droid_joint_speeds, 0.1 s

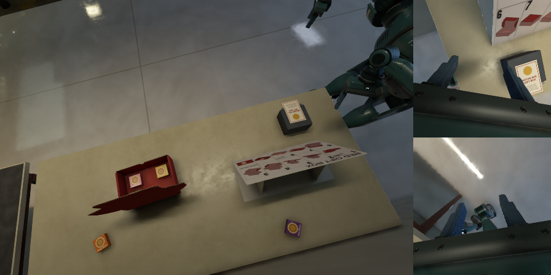R joints 122 80 -103 131 -83 98 -105, 344 -325 144, 16 -7 -98, -42 -91 0, 60. L joints 128 47 -105 120 -79 106 -47, 387 244 206, 17 37 -91, 91 -41 0, 82. Torso joints 300. Base. Camera 937 581 962, 4 -37 -93, -99 13 -10

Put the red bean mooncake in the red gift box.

[0.00, 0.01, 0.00, 0.00, 0.00, 0.00, -0.01, 0.46, 0.00, -0.01, 0.00, -0.01, 0.00, 0.00, 0.01, 0.26, 0.000, -0.012, 0.134, -0.33]
